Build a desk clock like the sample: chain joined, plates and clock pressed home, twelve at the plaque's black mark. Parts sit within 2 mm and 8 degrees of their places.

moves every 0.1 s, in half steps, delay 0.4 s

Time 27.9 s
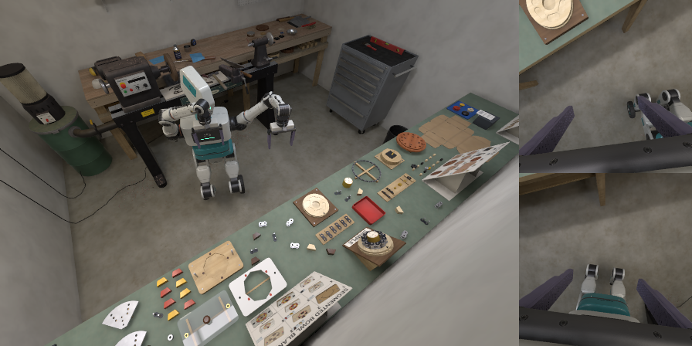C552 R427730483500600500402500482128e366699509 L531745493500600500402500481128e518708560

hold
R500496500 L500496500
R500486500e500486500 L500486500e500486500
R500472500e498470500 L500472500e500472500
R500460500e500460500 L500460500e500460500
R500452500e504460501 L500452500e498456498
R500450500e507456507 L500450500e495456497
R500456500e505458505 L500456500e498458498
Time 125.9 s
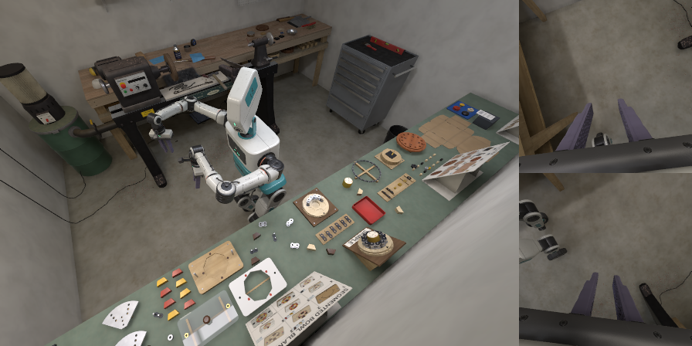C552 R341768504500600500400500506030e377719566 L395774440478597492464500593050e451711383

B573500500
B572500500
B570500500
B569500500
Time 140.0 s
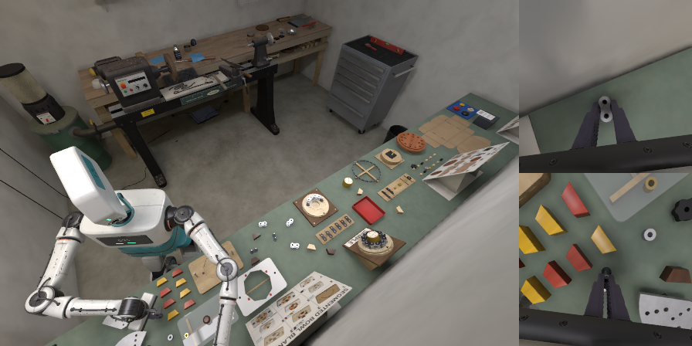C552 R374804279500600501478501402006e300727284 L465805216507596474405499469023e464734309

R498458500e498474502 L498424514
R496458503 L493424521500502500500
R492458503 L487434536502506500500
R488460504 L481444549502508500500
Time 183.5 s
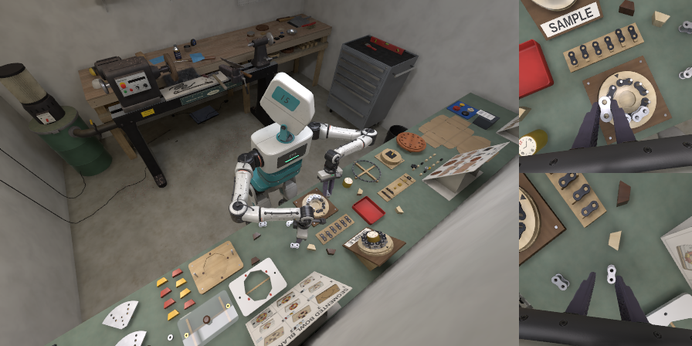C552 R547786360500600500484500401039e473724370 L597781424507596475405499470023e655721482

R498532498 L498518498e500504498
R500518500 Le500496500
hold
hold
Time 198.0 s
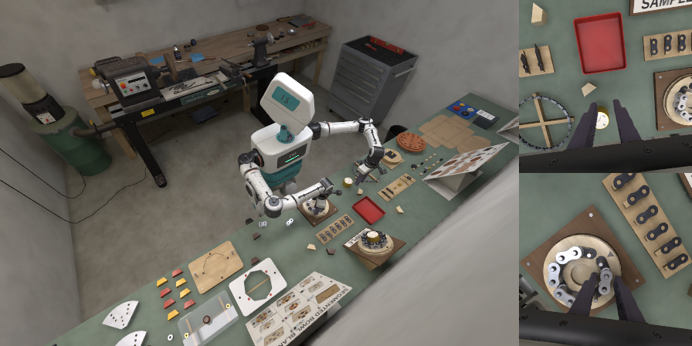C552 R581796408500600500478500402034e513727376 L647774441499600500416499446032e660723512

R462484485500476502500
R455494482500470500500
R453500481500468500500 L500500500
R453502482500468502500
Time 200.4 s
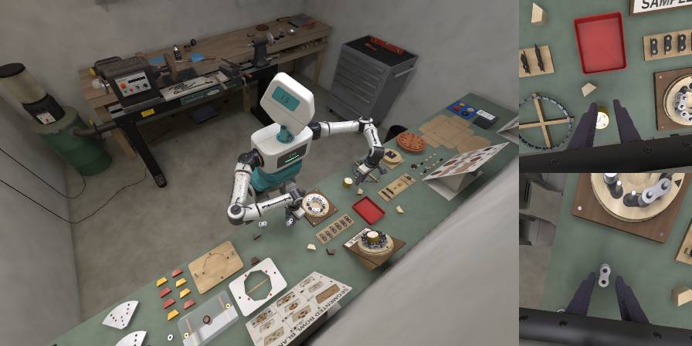C552 R541798392499600500564500423040e470730370 L647774441499600500416499446032e660722513

R499524504
R500524502
R500522500e500504500
R500520500
R500516500
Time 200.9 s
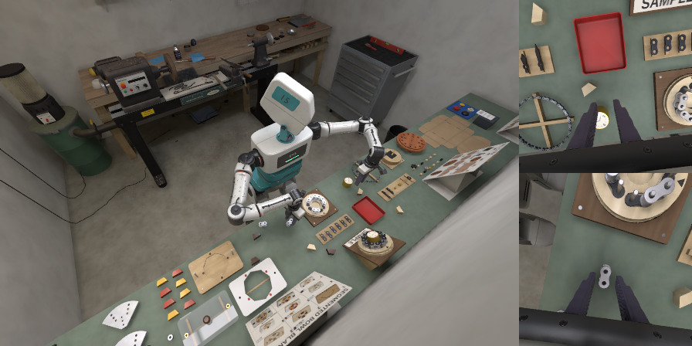C552 R541800393499600500566500424040e470732370 L647774441499600500416499446032e660722513

R500512500
R500508500
hold
R500500500
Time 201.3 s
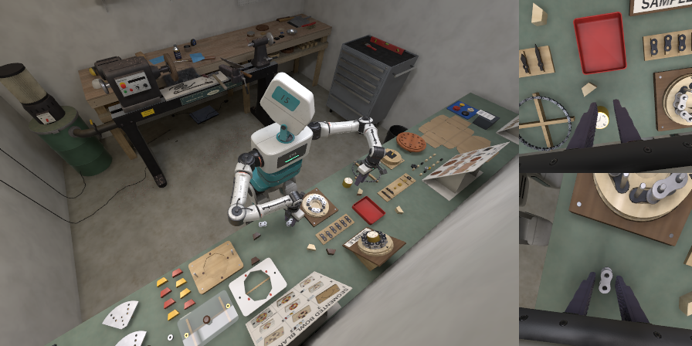C552 R541805393499600500566500424040e470733370 L647774441499600500416499446032e660722513

hold
R500500500500500500495
hold
hold
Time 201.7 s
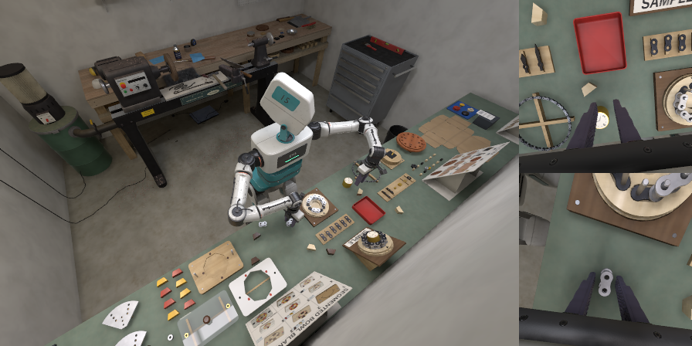C552 R541807393500600500566500424040e470734370 L647774441499600500416499446032e660722513

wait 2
R500500500500500500495
hold
R500500500500500500495
hold
R500500500500500500495
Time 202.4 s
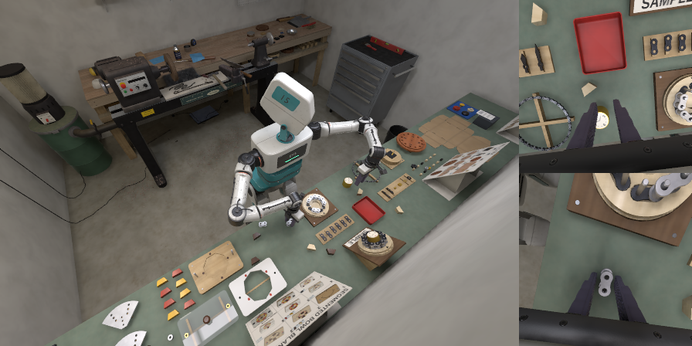C552 R541807393500600500566500424030e470734370 L647774441499600500416499446032e660722513

hold
R500500500500500500495
hold
hold
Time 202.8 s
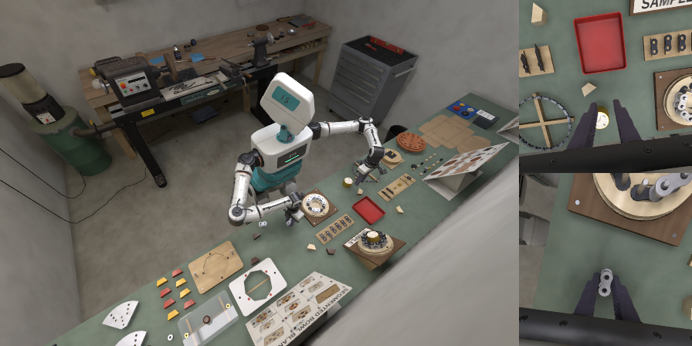C552 R541807393500600500566500424023e470734370 L647774441499600500416499446032e660722513

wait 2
R500484500
R500466500
R500450500
R500440500
R506436501
R513440504
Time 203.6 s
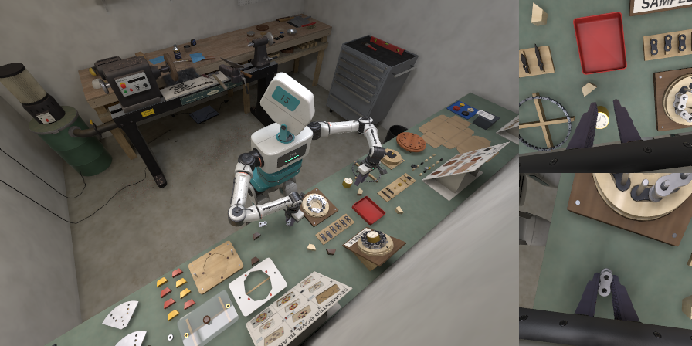C552 R541804393500600500566500424023e470732370 L647774441499600500416499446032e660722513

R525452508500498500500
R538466515500496500500e546476499
R553480519e561480499
R564488521500496500500e571488502
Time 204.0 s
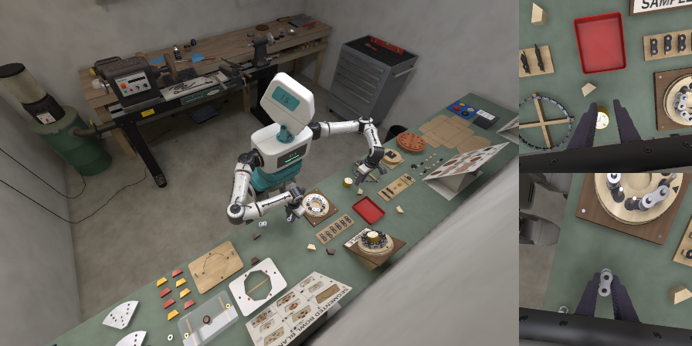C552 R542793393500600500566500424023e471728370 L647774441499600500416499446032e660722513

R568494525e574492506
R568496527500496498500
R568494525500496498500
R568494525500496498500
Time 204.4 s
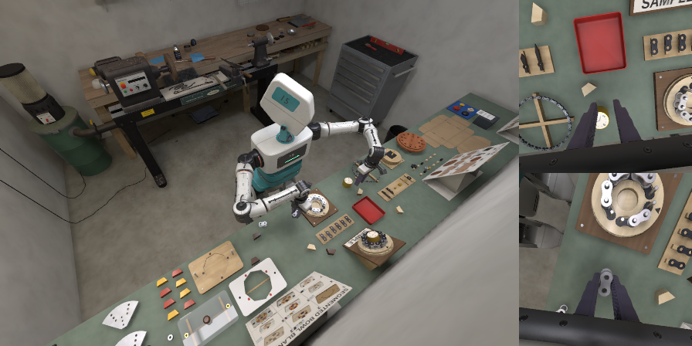C552 R550785396499600500567500426023e480723369 L647774441499600500416499446032e660723512

R568494527500496498500
R568494527500496498500
R568496525500496500500
R568498523500496500500
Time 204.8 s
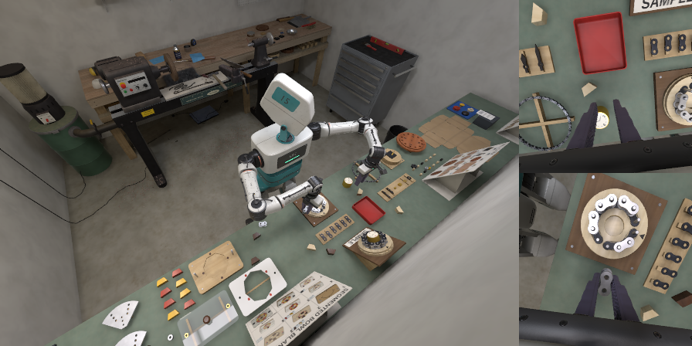C552 R567784402499600500569501428023e501721372 L647774441499600500416499446032e660723512

R562504521500496498500e555494529
R551512519500496498500
R534522513
R519532507
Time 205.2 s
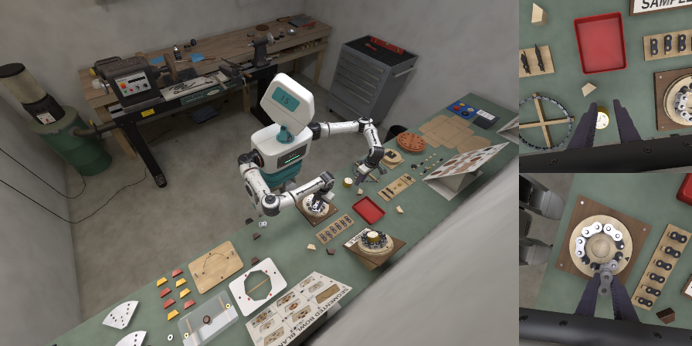C552 R580783407499600500571501430023e512721377 L647774441499600500416499446032e660723512

R510530503
R504524501
R502512500
hold
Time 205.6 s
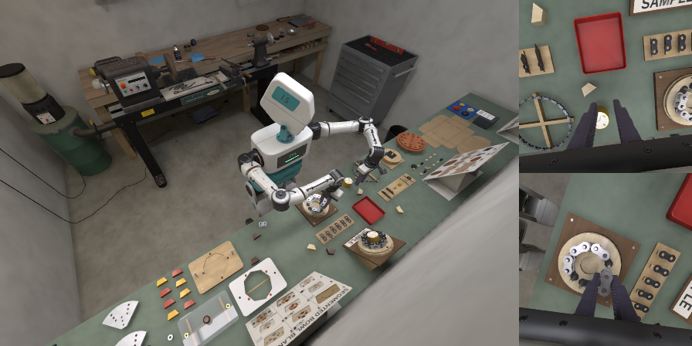C552 R591786411499600500573501432023e523723383 L647774441499600500416499446032e660723512

hold
hold
R500500500500498500500
R500502502
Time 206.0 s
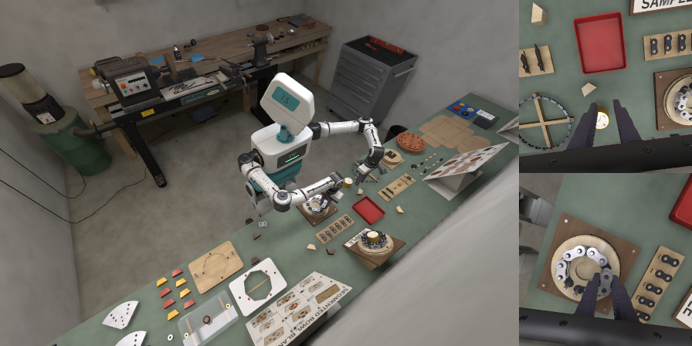C552 R593791411499600500573500432023e524724383 L647774441499600500416499446032e660723512

R500504502
R500506500
R500506500
R500506500
R500506500
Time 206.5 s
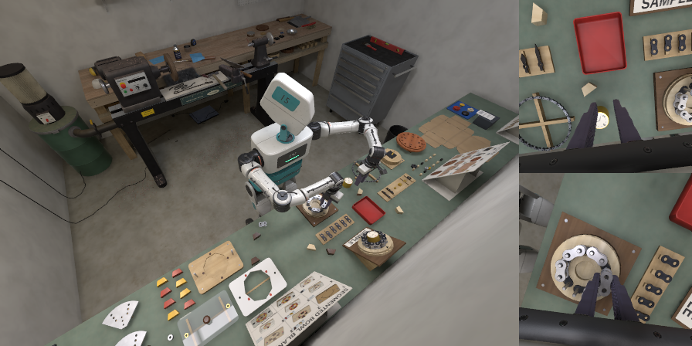C552 R593791411499600500574500432023e524725383 L647774441499600500416499446032e660723513

R500504500
R500504500
R500506500
hold
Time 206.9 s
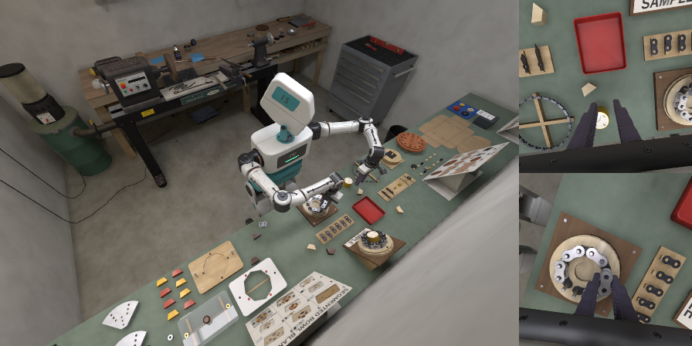C552 R593792411499600500574500432023e524725383 L647774441499600500416499446032e660723513

hold
hold
R500502500
R500506500
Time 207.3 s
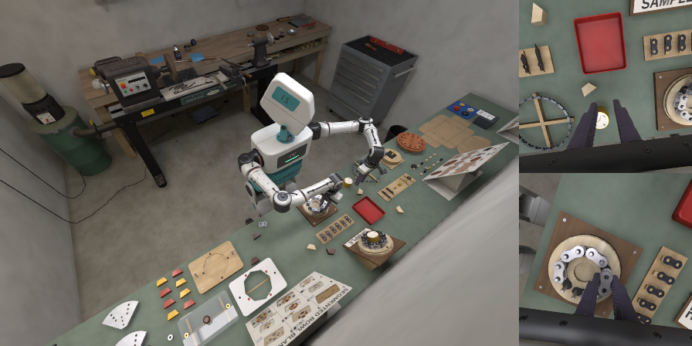C552 R593793411499600500574501432023e524726383 L647774441499600500416499446032e660723513

R500510500
R500512500
R500512500
R500512500
R500510500
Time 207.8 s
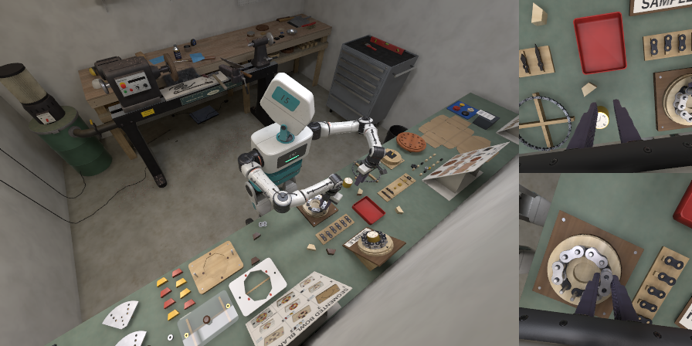C552 R593795411499600500574501432023e524727383 L647774441499600500416499446032e660723512

R500508500
R500506500
R500506500
hold
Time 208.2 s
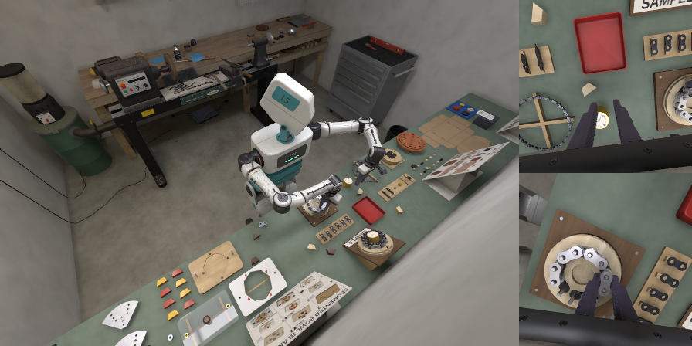C552 R593797411499600500574501432023e524728383 L647774441499600500416499446032e660723512

hold
hold
R500500500500500500515
R500500500500500500511
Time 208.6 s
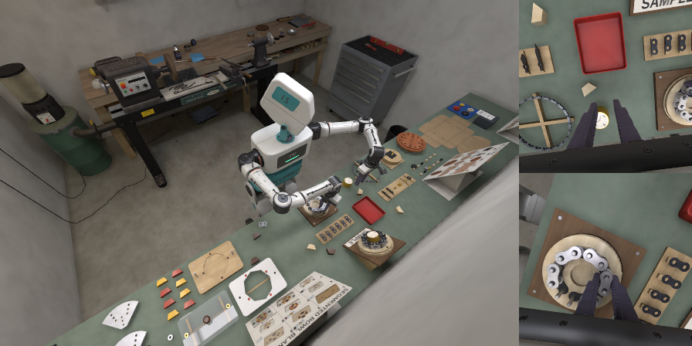C552 R593799411499600500574500432023e524729383 L647774441499600500416499446032e660723512

hold
hold
hold
hold
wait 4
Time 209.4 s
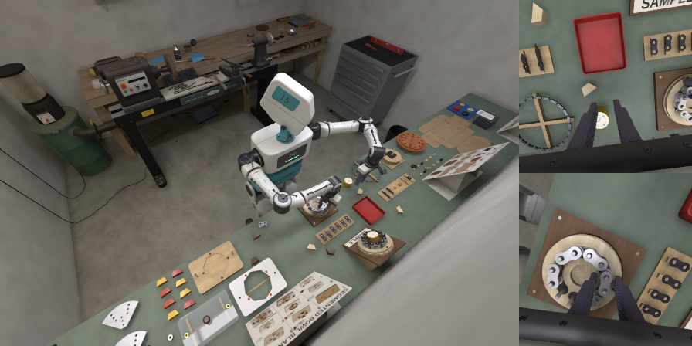C552 R593799411499600500574500432034e524729383 L647774441499600500416499446032e660723513

R500482500500500500506
R498462498
R493446497500502500500
R485442496500504500500e485464494
R467452493500506500500
R446468490500510500500
R431484484500514500500
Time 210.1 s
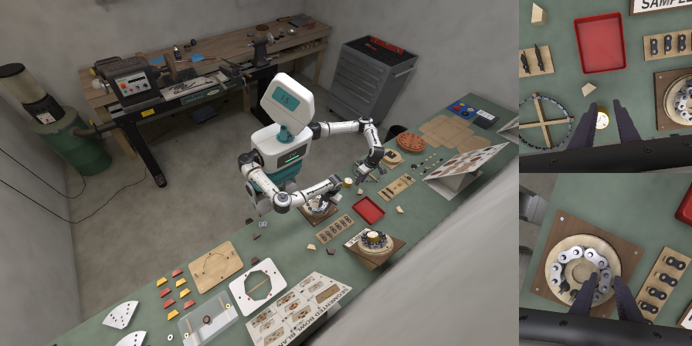C552 R592793411499600500574500432040e523726382 L647774441499600500416499446032e660723513

R421496481500518502500
R414502480500518502500
R412504480500518502500
R412502480500518502500e416498478
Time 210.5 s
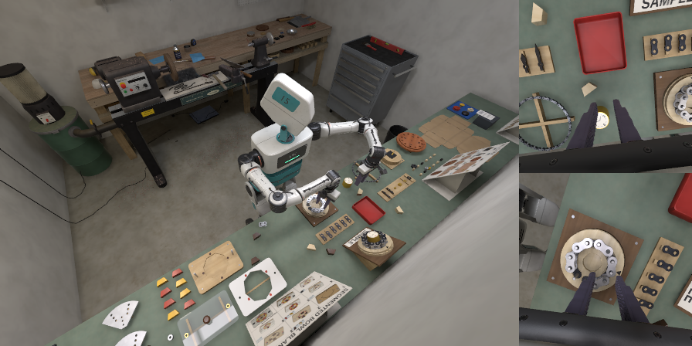C552 R585784410500600500570500429040e517721379 L647774441499600500416499446032e660723512

R414502480502518502500e415496484
R414502480500518502500
R412504478500518502500
R412502480500518502500
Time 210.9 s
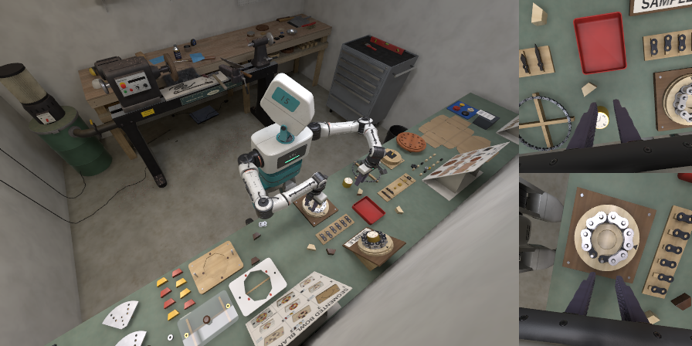C552 R567784405500600499560499420040e500722372 L647774441499600500416499446032e660723512

R412502480500518502500
R414502480500518502500
R414502480500518502500
R415502482500516502500
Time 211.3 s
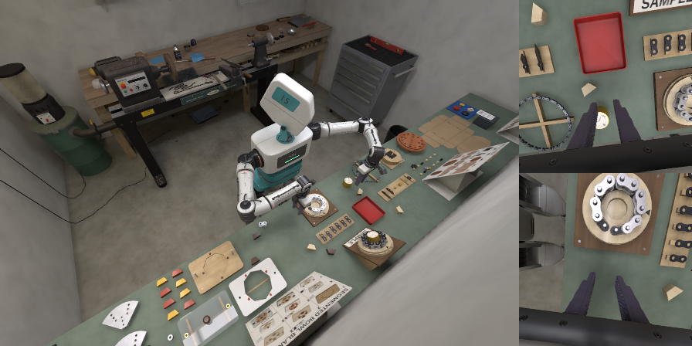C552 R546784400500600499547499412040e475722370 L647774441499600500416499446032e660723512

R415502482500516502500e400504537
R416502480500518502500
R418506479500518502500
R427516482500516502500
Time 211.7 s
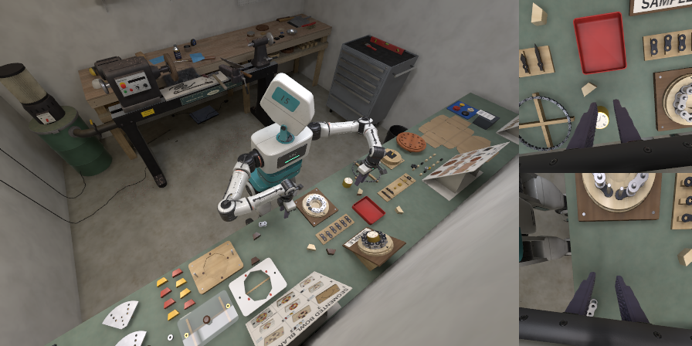C552 R529785397500600499536499407040e458724373 L647774441499600500416499446032e660723512

R441524484500512500500
R462538489500508502500
R479548495
R492544497
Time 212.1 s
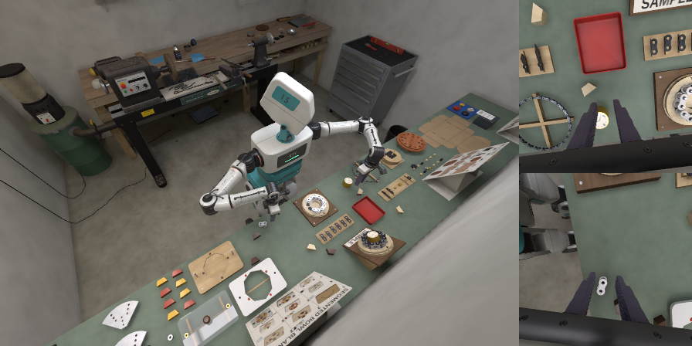C552 R510786393500600500523500403040e437726383 L647774441499600500416499446032e660722513

R498532500
R500516500
R502504500
hold
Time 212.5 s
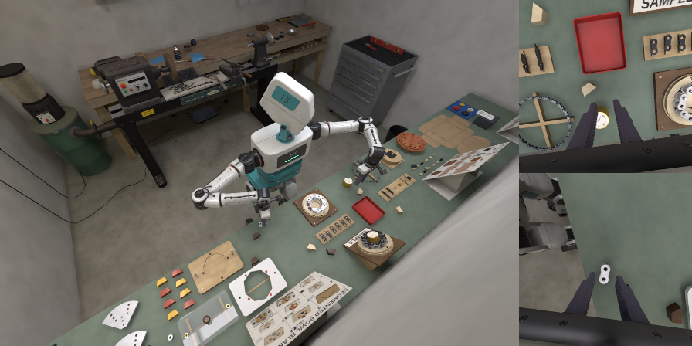C552 R501795390499600500517500401040e426730391 L647774441499600500416499446032e660722513

R500500500
R500502500
R500508502500502498500
R501518504
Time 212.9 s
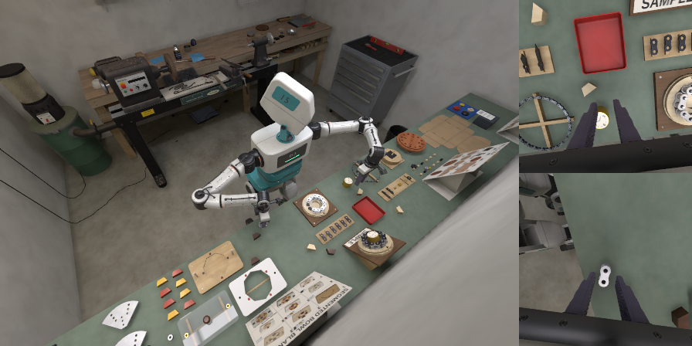C552 R501798390499600500517500401040e427730391 L647774441499600500416499446032e660722513

R501524504
R500526502
R500524500
R500520500
R500516500
